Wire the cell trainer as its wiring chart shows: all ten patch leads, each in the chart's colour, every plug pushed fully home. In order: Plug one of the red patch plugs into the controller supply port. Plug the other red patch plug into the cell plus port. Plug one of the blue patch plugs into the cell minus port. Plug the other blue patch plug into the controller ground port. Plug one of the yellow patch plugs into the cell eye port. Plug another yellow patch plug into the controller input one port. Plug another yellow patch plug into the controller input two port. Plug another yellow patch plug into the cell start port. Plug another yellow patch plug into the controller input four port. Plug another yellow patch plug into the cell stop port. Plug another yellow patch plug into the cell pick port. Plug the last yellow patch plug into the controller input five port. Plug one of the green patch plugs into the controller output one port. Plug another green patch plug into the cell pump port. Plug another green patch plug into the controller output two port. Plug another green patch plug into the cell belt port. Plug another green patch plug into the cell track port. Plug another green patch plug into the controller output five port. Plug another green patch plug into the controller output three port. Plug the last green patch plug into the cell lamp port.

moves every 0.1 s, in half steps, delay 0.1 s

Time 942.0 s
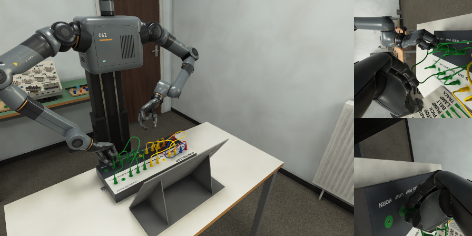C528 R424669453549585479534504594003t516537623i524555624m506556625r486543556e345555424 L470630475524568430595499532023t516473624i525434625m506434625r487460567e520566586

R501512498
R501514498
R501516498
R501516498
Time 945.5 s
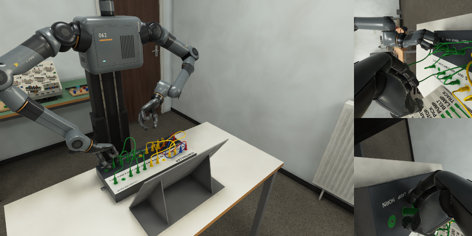C528 R423670453548585479534504594025t517527624i526570625m506567624r487540567e345556424 L470630476524568430595499531023t516473624i525434625m506434625r487460567e520566586

R479466508i500497500 L520494517500504500500
R479466508498500496500i500496499 L521492520500506500500e554420463
R480466506498502492500 L525492520
R481466505498504492500 L530492521500502500500
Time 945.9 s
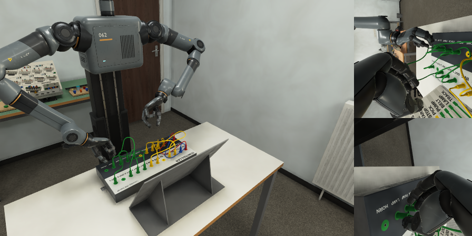C528 R419662455550584478535504594024t517527624i525568625m506567624r487540567e339551426 L475628480522568430596499528023t516473624i525434625m506434625r487460567e528554582

R481466505498502492500 L527492521500504500500
R482466503498502492500 L526490523t500504500i500496500m500496500
R482466503496502491500e472470518 L525492525502504501500t500505500i501495500m500494500
R480466502496504491500t500499500i500501500m500501500 L526492526502504501500t500503500i500497500m500497500
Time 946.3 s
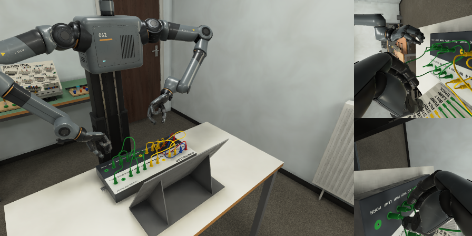C528 R415655455555580475537503593024t517527624i525567625m506567624r487540567e331545431 L481626484520567429596499527026t516475624i525432625m506432625r487460567e536535572

R480470495496504491500 L526494523502504501500t500507500i501494500m500494500
R477470488497504489500t500496500i500504500m500504500 L524494522500504500500t500503500i500497500m500498500
R472466480496506488500t500493500i501507500m500507500 L525492520501506498500t500508500i501493500m500493500
R468460476496508488500t500497500i500503500m500503500 L525492520t500502500i500498500m500498500
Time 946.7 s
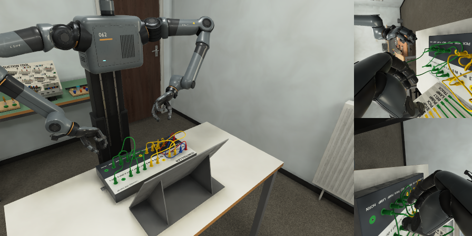C528 R410647454560575471540503592028t517524624i526570625m506569624r487540567e326538435 L487624490518567428597500523037t516480624i526426625m506426625r487460567e537524569

R466458472495508485500t500493500i501506500m500506500 L526492523502504501500t501507500i501494500m500493500
R467456470495508485500t500497500i500502500m500502500 L526492523500504500500t501502500i500498500m500498500
R468456468495506490500t500492500i501507500m500508500 L527492521500504500500t500507500i501493500m500493500
R466456467497506493500t500498500i500502500m500502500 L526494523500504500500t500502500i500498500m500498500
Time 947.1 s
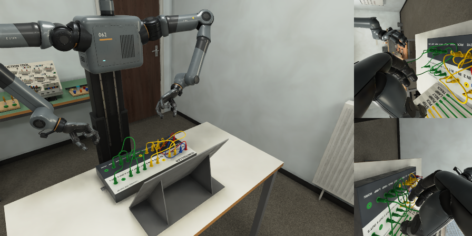C528 R404639448564569466545502589040t517519624i526575625m506575625r487540567e323526438 L491623494515568428598499521048t517486624i526421625m506421625r487460567e536516570

R467458466t500494500i501506500m500507500 L527494521501504498500t500507500i501493500m500493500
R470460465499504497500t500498500i500502500m500502500 L527494521t500502500i500498500m500498500
R471458463499504497500t500493500i501507500m500507500 L525492520500504500500t500507500i501493500m500493500
R472458466500504500500t500498500i500502500m500502500 L523492519500504500500t500503500i500498500m500498500e490482513
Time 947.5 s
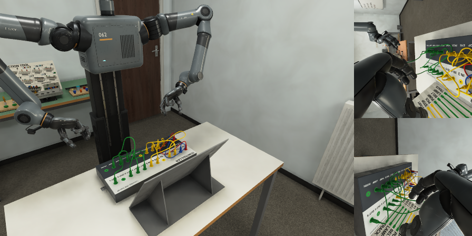C528 R396628440565566463549501587051t517513624i527580625m506581625r487540567e325513438 L498621499514568428598499518059t517491624i527415625m506415625r487460567e535510572

R478462470500504500500t500493500i501507500m500507500 L522494518t500508500i501493500m500493500
R482468475t500497500i500503500m500502500 L517496515500502500500t500511500i501490500m500489500
R486476480500502500500t500492500i501507500m500507500 L514496511t500515499i501488501m500485500
R490484487t500489500i501511500m500511500 L510496506501502498500t500514498i501489499m500485499
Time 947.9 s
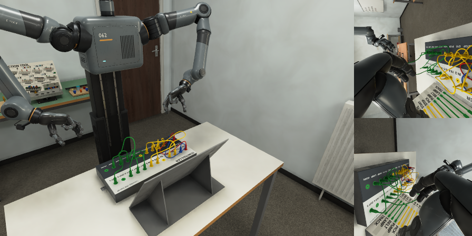C528 R391620434564566461550501586063t517507624i527587625m506586625r487540567e329502439 L502620503512567427599499515080t517502624i528405625m506405625r487460567e533507575

R495492492t500484499i501515500m500516500 L505498503i501493499m500491499
Rt500485498i501512500m500516500 Li501494499
Ri501507499
Ri500504499
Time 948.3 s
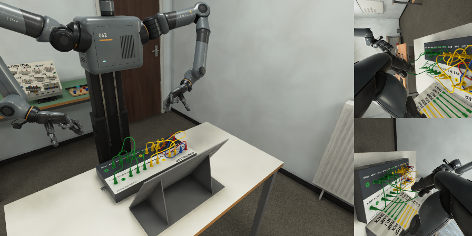C528 R390619432564566461551501586096t516490623i529603625m506605625r487540567e330500440 L503619503512568427599499515096t517513622i529394624m506393624r487460567e531507578

hold
hold
hold
hold
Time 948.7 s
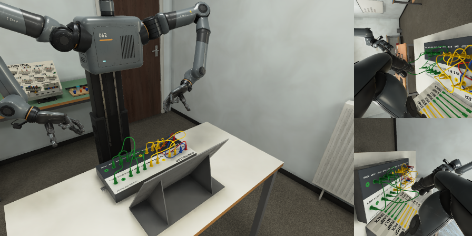C528 R390619432564566461551501586096t516488622i529604624m506607625r487540567e330500440 L503619503512568427599499515096t517513622i529395624m506393624r487460567e531507578

hold
hold
hold
hold
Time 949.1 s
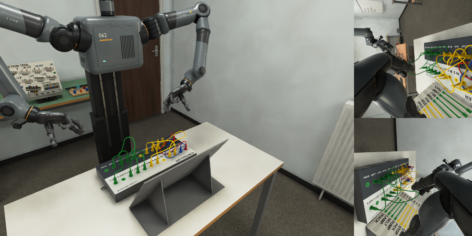C528 R390619432564566461551501586096t516488622i529604624m506607625r487540567e330500440 L503619503512568427599499515096t517513622i529395624m506393624r487460567e531507578

done
